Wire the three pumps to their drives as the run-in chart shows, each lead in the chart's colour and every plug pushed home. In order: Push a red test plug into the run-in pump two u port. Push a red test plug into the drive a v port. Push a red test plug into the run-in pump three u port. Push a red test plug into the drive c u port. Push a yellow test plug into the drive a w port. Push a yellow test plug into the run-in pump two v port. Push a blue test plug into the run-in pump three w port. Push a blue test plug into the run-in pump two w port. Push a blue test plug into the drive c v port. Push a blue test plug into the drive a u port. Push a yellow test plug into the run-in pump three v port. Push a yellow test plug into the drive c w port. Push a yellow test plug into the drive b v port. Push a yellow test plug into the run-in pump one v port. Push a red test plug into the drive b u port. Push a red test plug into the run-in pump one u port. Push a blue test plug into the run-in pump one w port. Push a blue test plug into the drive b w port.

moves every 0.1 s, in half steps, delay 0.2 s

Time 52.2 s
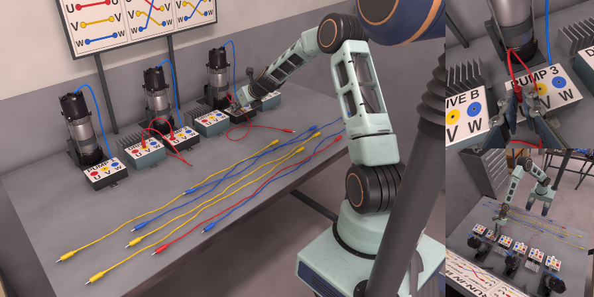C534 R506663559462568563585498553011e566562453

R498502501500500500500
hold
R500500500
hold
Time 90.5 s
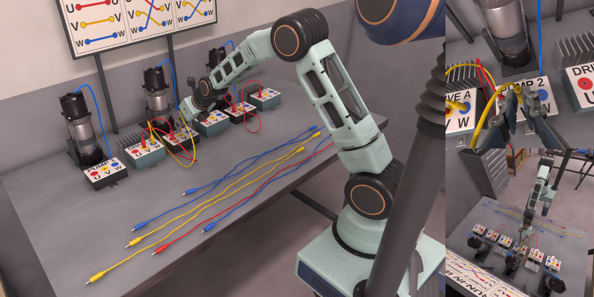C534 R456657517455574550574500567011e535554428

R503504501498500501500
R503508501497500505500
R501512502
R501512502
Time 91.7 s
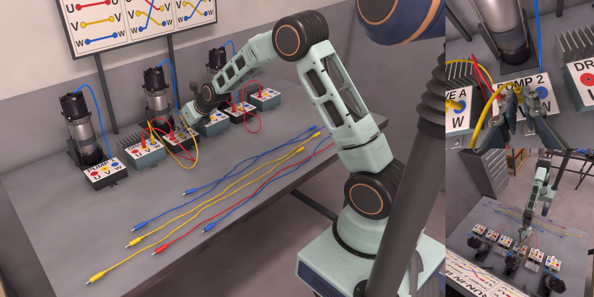C534 R456661517453573549574503567011e536556432

R503520497
R503524497
R505528496
R504532494
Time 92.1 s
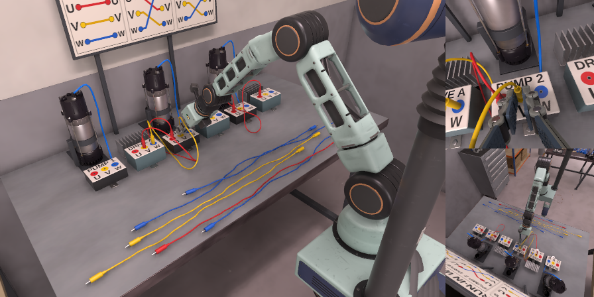C534 R457662517452572550574503567011e536556432

R504536494
R504540494
R506546494
R506550494
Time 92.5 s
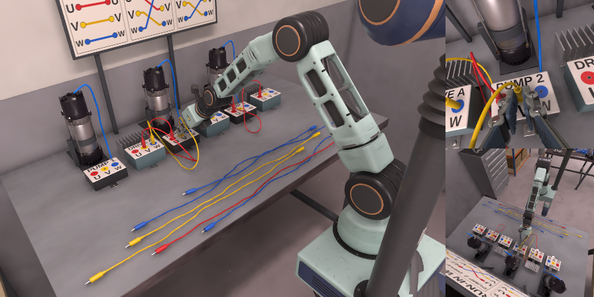C534 R457662517451571551574502567011e536556433

R506552494
R508548491
R509552490
R509558490
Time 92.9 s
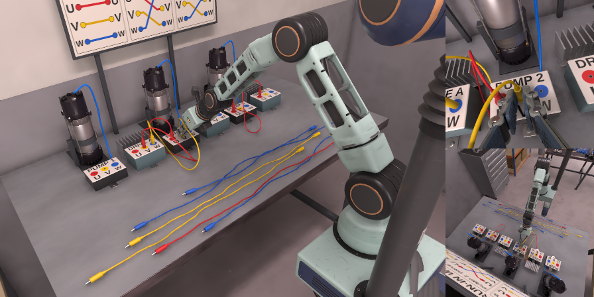C534 R456664517451570552574502567011e536557434

R511562488
R497502503500500500500
hold
hold
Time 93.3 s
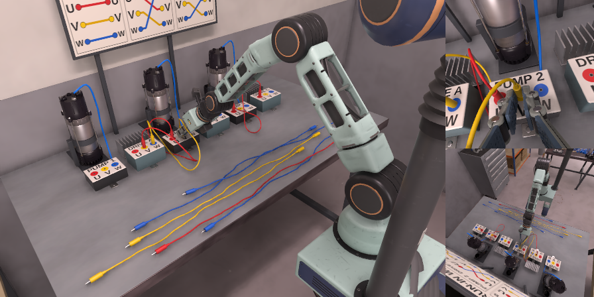C534 R457665517450569553574502567011e536557434

hold
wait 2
R497504503
R497506503
R497508503500500500500
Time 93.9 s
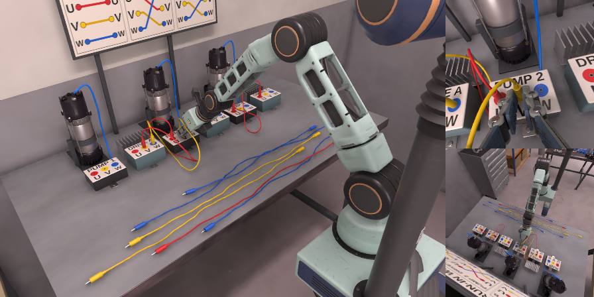C534 R456665517451570552574502567011e536557434

hold
hold
R498502501
hold
hold
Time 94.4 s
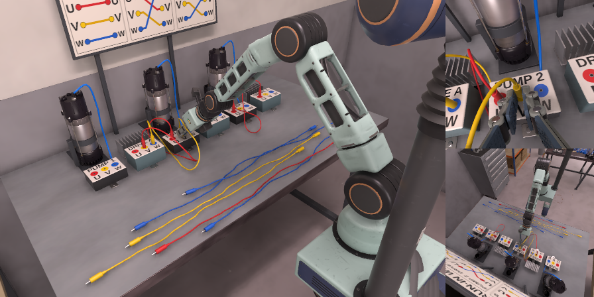C534 R456665517451569552574502567011e536557434

hold
R500500500
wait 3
R500500500500500500511
hold
hold
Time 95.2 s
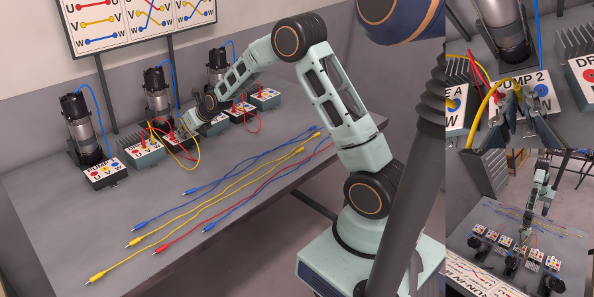C534 R456665517451570552574502567011e536557434

hold
R503500497
R520490478
R537478460496502501500
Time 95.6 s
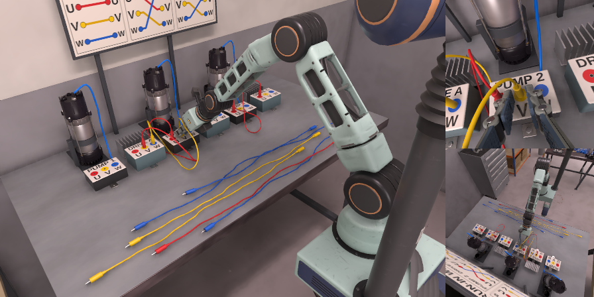C534 R456664517451570552574502567022e536557434

R545460447482512504503
R545454445468524505500
R531456449460530507500
R516464461458530508500
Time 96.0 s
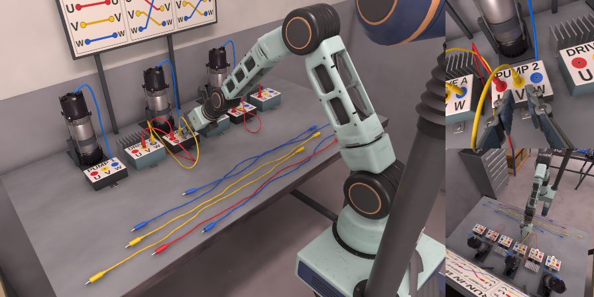C534 R463660510451572550576507564023e542550428

R511470469456532506500
R511474469456532506500
R510478467456532506500
R512482466456532508500
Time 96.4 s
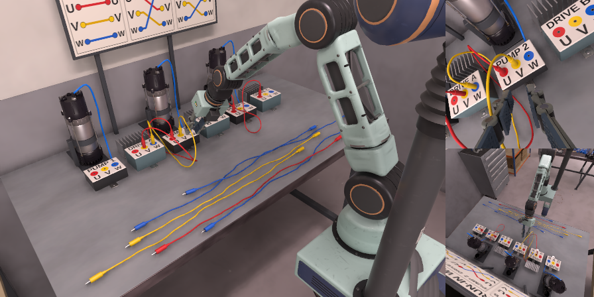C534 R468652501458583537588527540025e545545419

R511488465456530508500
R513492464456532508500
R513500464456532508500
R513506462456530508500
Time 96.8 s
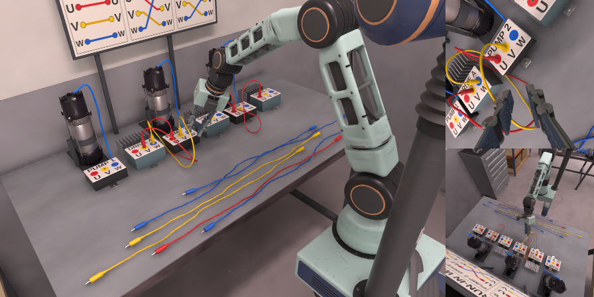C534 R471648493459589519591540507025e547544418

R511514465456530506500
R510520467456530506500
R511524469458530508500
R512524466458530508500
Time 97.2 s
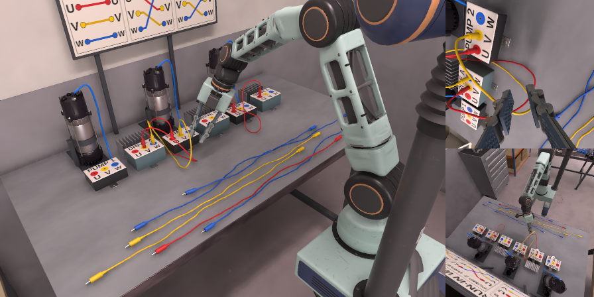C534 R473649485456590499586542472025e548545421

R513526464456532508500
R512528466456532508500
R512526466456530508500
R511528465458530508500
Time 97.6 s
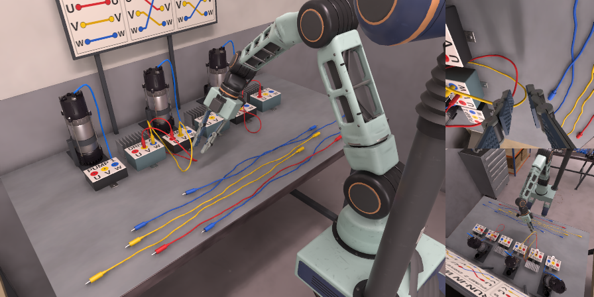C534 R476654478449584482574532440025e548547426

R513534458458530508500
R517538450460528507500
R518540446470520504500
R514536447482512502500
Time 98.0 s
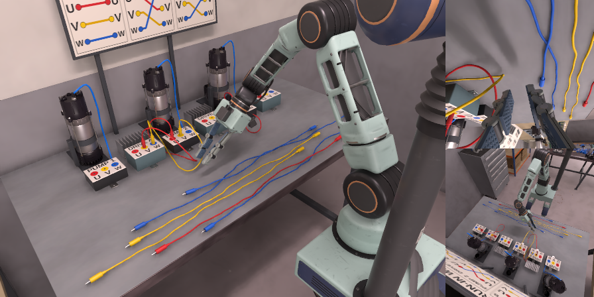C534 R478660470439573470555513418025e549549431

R508520468
hold
R500500500500500500500
hold
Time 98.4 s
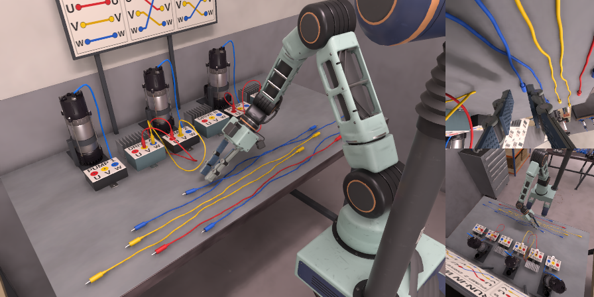C534 R481667460434567466546501411025e550551434

hold
R484504491
R465510478
R449522467
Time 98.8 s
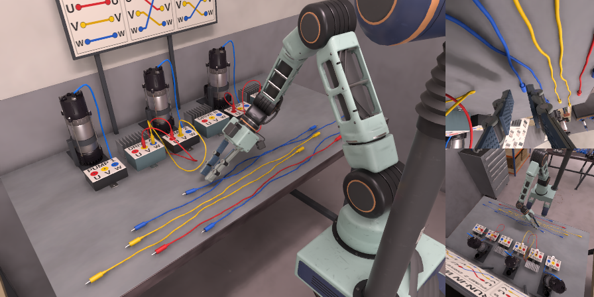C534 R481667459434567466546501411025e550551434

R444528464
R461528477500500500500
R484524489
R497518499500500500500
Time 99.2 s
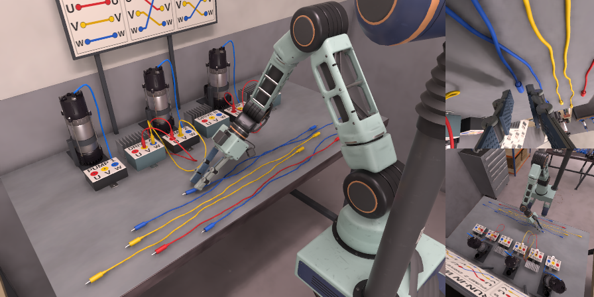C534 R472671453434567466546501411025e546552434

R500512500
hold
R500510500502500499475
hold
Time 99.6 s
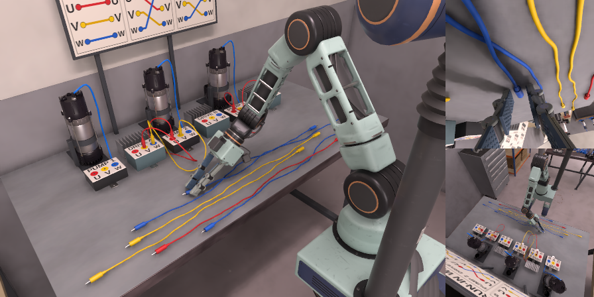C534 R469674452434566465547500412025e544554436

hold
hold
hold
hold
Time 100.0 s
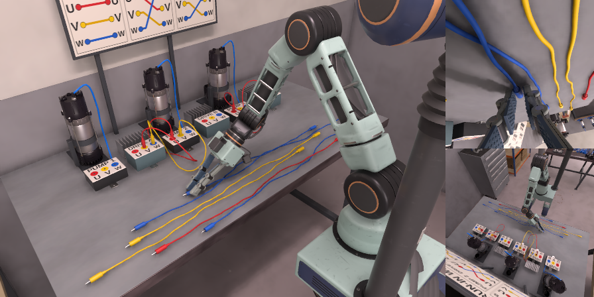C534 R470674451434566465547500412012e544554436

hold
hold
R507480515
R517448526506500498500
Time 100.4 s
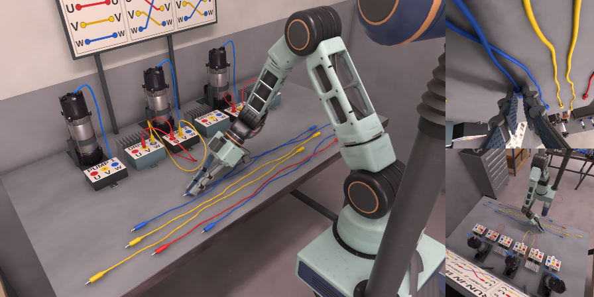C534 R470674451434566465547500412011e544555436

R537420536511490496500
R554414554521484493500
R569432572525480492500
R579454583527478491500
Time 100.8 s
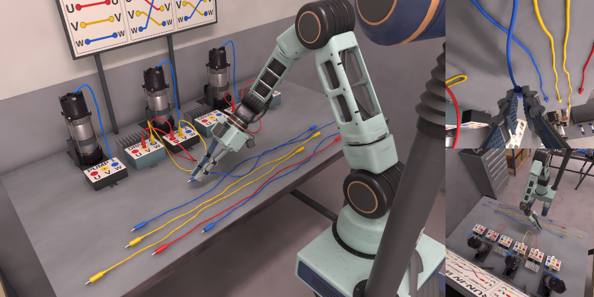C534 R475662458437570467550505414011e548549430

R588474591528478490500
R591484594530478490500
R588486593530476490500
R588488593530476490500
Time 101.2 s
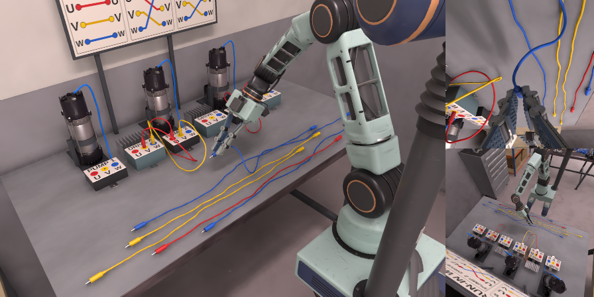C534 R492653476446580474564519425011e554545427

R588488593530478490500
R590488592531478492500
R589488588531478492500
R589488590530478490500
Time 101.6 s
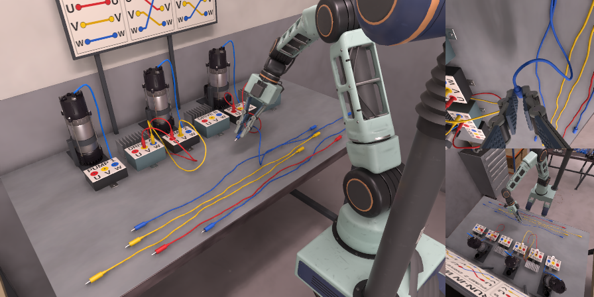C534 R511650496455588484577529443011e558547430

R590490592532478489500
R589490590532478489500
R591488590533478491500
R589490588531478492500
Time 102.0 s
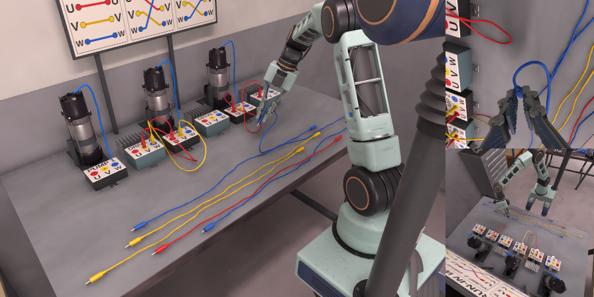C534 R531648516463593498587534465011e562549435

R589492588530478490500
R591490588532478489500
R593490587533478491500
R589490588533478491500
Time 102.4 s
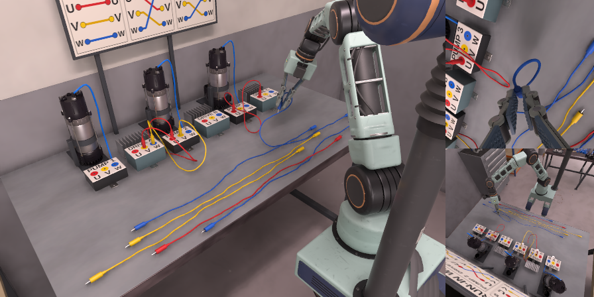C534 R550646535468594513593534488011e567552441

R560488596533478491500e520530535
R522482596532478489500e508530535
R456482570530480490500e486508509
R402480535531480492500e466484482
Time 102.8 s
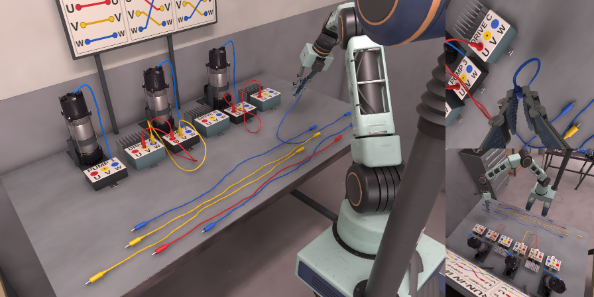C534 R566643555470591529595528512011e574557449

R371480512531480492500
R367482505529480492500
R373492511529478492500
R379506522529478492500
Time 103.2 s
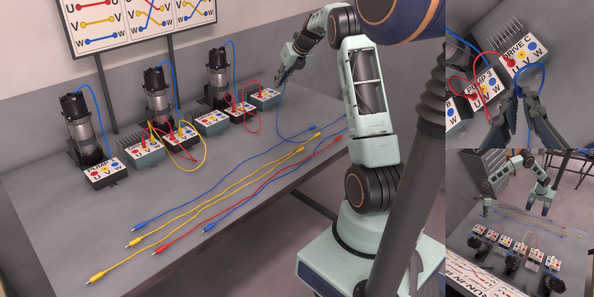C534 R546639562470585544593516532011e568557448

R401540531527480493500
R429574534523482494500
R465586522514490497500
R490574508
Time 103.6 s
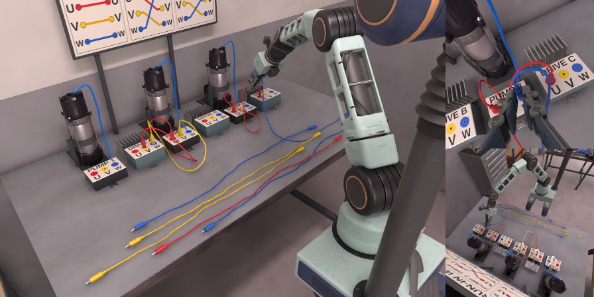C534 R523644568468577556588502548011e561557447

R498540501
R502516499
hold
hold
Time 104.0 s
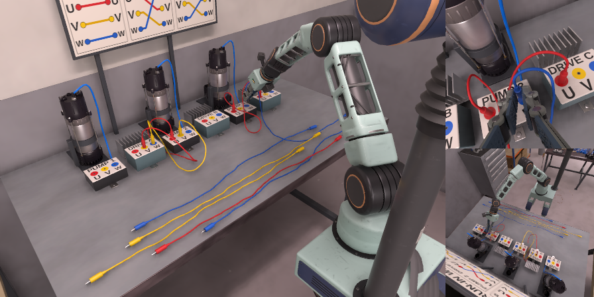C534 R520657570466574558586500551011e562563453

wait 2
R500502500
R501506502503500501500
R501510504
R501512502
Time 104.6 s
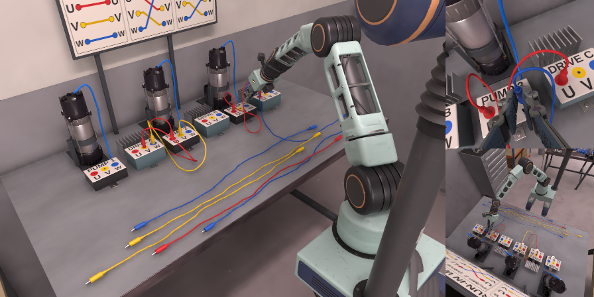C534 R520657570466574558586500551011e562563454

R500512500502500499500
R500512500
R500512500
R502510499
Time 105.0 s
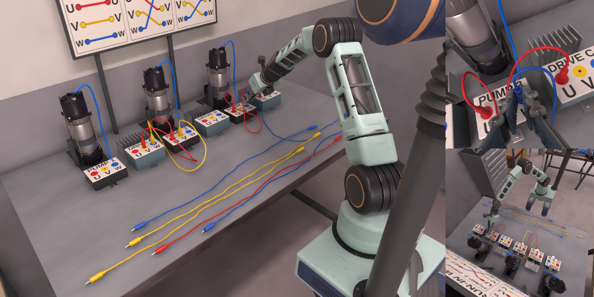C534 R520660570466573559586499551011e563564455

R500512500
R500514500
R502518499
R501520497
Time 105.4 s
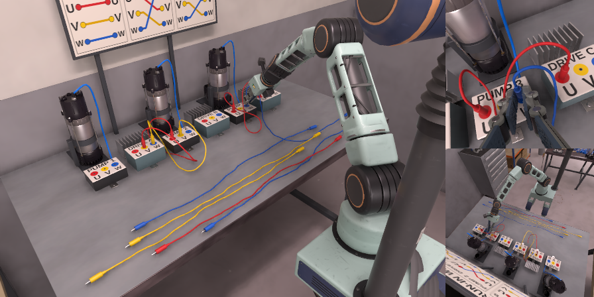C534 R520661570466573560586499551011e564565455

R501520497
R501524497
R501528497
R503532495
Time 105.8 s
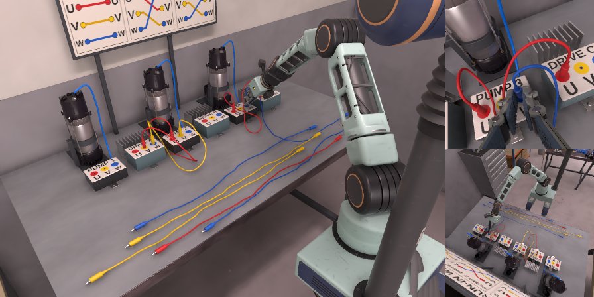C534 R520662570466572561586499550011e565565456

R503534495
R503540495
R503544495
R502540493
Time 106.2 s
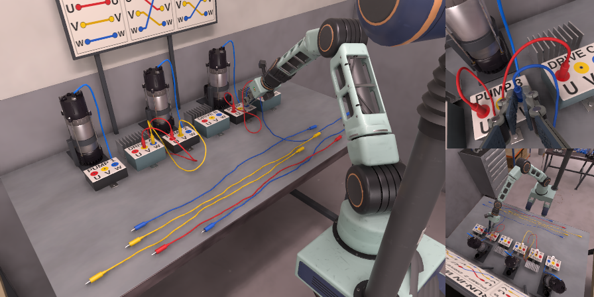C534 R520663570465571561586499550011e567566457

R503544491
R503550491
R503554491
R499506504498500501500
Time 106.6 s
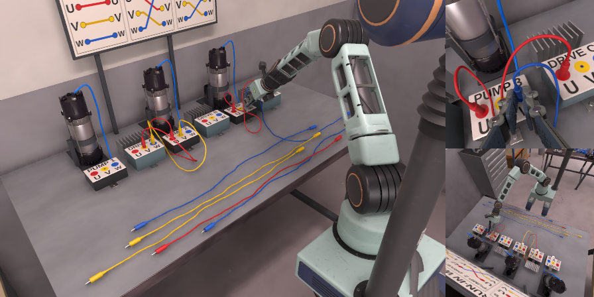C534 R520664570465570562586498550010e568566457

hold
hold
R499502503501500497500
hold
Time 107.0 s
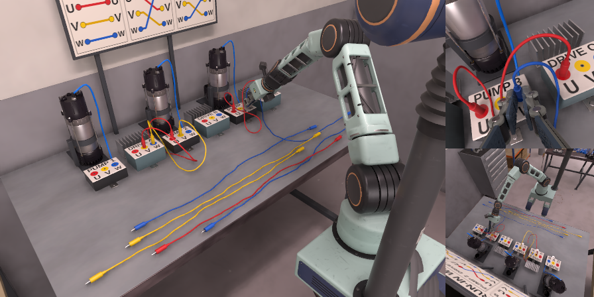C534 R520664570465570562586499550011e569566457

hold
R499506503
R499510503
hold
hold
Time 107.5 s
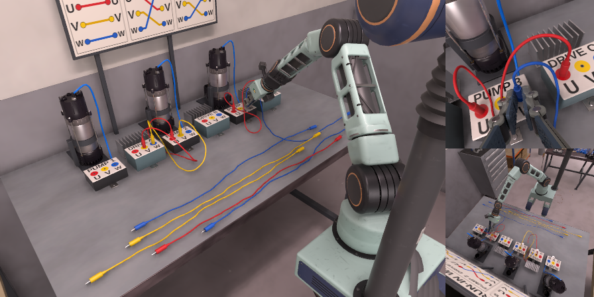C534 R520664570465570562586498550011e568566457

R501502502
hold
hold
hold
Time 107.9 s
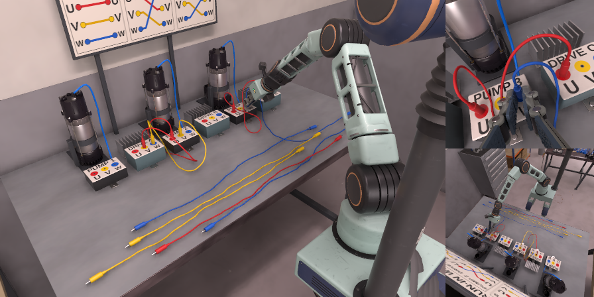C534 R520664570465570562586498550011e569566457

R500500500
hold
hold
hold
R500500500500500500511
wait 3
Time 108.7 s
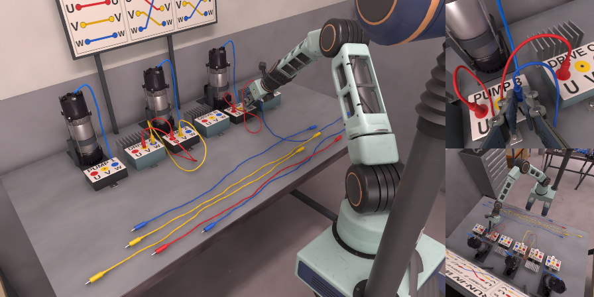C534 R520664570465570562586498550012e569566457

R503498495
R514490474
R528478452499498496500
R539462440496488482503
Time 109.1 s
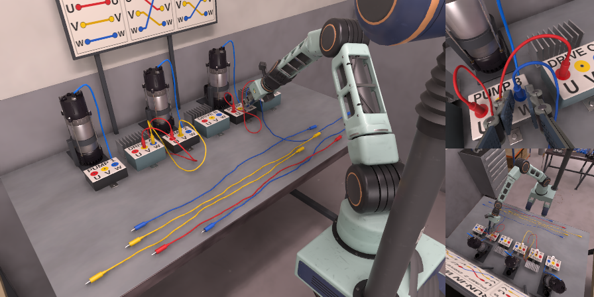C534 R520664569465570562586498550022e569566457

R539452440489478468500
R535452454487474460500
R532460468485472456500
R530470477487472454500
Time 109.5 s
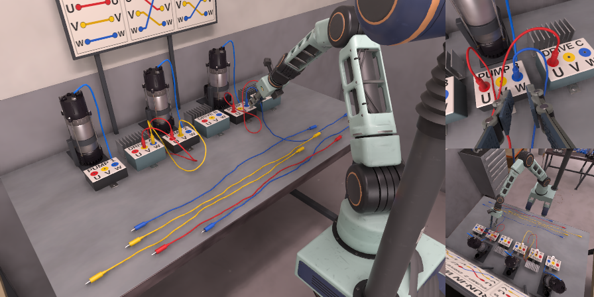C534 R527657558469576557581490558025e568556447

R530474477486472452500
R530480477487472454500
R532484477487472454500
R534492476487472454500
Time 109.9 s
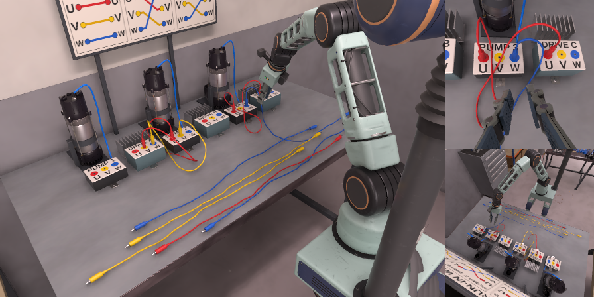C534 R534649552485588544560473575025e559553441

R534500476486470452500
R533510478487472454500
R533516478487472454500
R531520479487472454500
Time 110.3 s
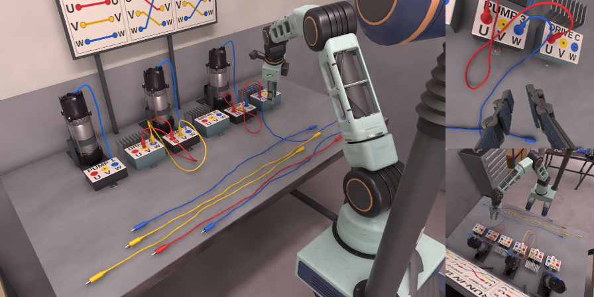C534 R541648547507594534531465588025e553554441

R529524480487472456500
R529528480487470456500
R530528482487472456500
R529530480487472454500
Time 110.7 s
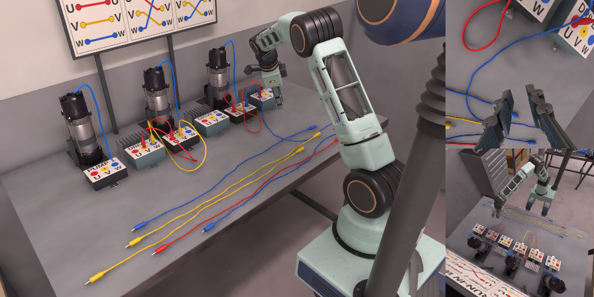C534 R548652542531590529500469595025e546557441

R531530479487470454500
R538534475487470456500
R545540472488474458500
R549542469492482469500
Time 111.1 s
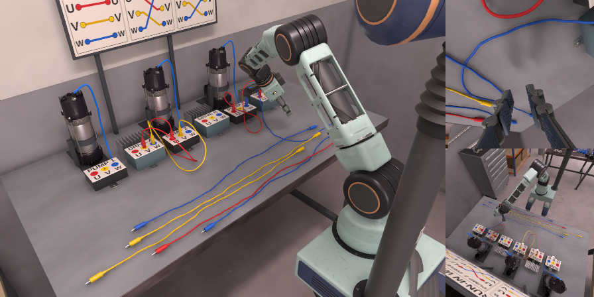C534 R555658538553579531470484594025e538561441

R545536472496490482500
R528520484498496494500
R509508495
hold
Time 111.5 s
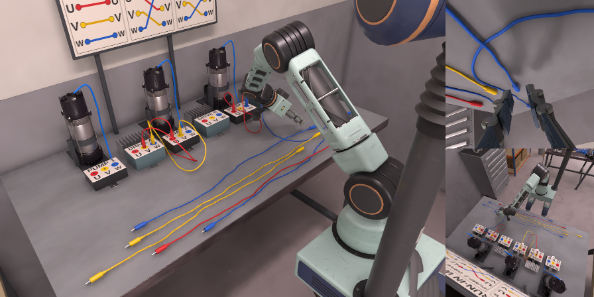C534 R565666531565567535454498589025e532564439

R499500498
R504500501
R520504508499500498500
R535510518499498498500
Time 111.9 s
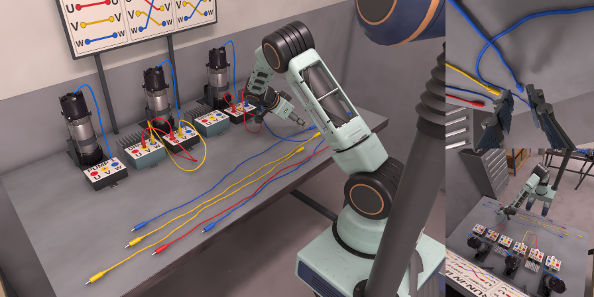C534 R566667531565567535454499589025e532564439

R548520524500496500500
R552526523500496500500
R535528516
R513524506
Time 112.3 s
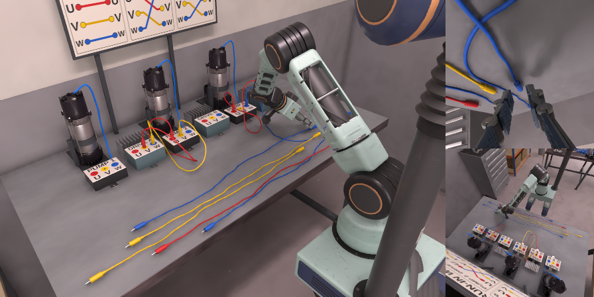C534 R574670535565567536453499588025e533565442

R503516501
R502510499
hold
hold
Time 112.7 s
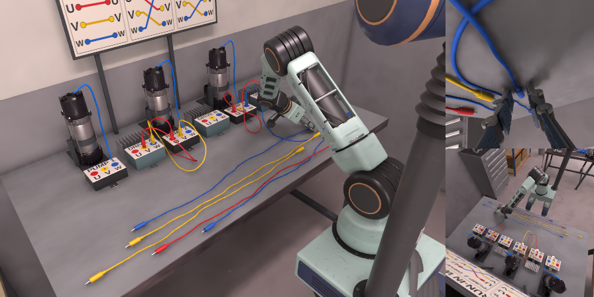C534 R578674536565567536452500588025e534568446

R500506500500500500475
hold
R501506502
hold
R499504503
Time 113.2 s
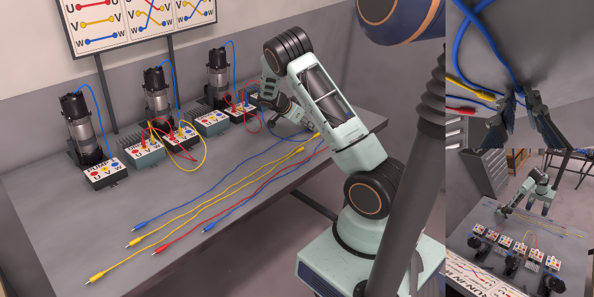C534 R578675536566566536452500588012e533569446

hold
hold
hold
R489476498
R474446492499502504500
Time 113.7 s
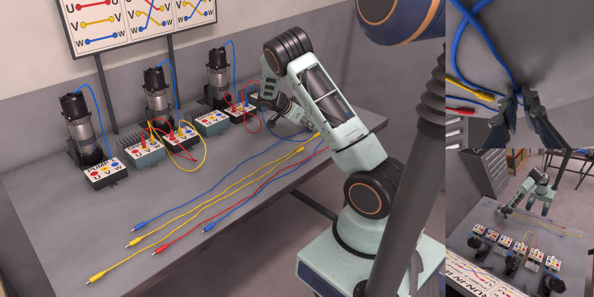C534 R578675536566566536452500588011e533569446

R453420480503508514500
R433416470504514524500
R412428458504520530500
R401452449505522532500
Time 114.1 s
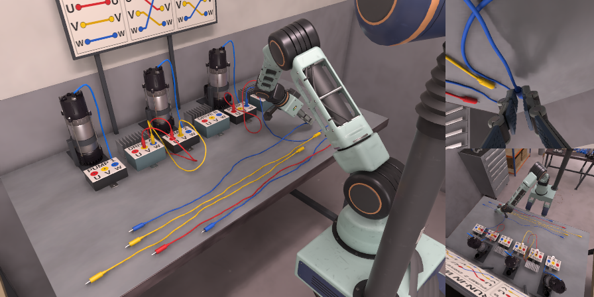C534 R572665534563569535454497589011e536562440

R392472443505522534500
R389482438505522534500
R387486435506522536500
R390486436504522537500
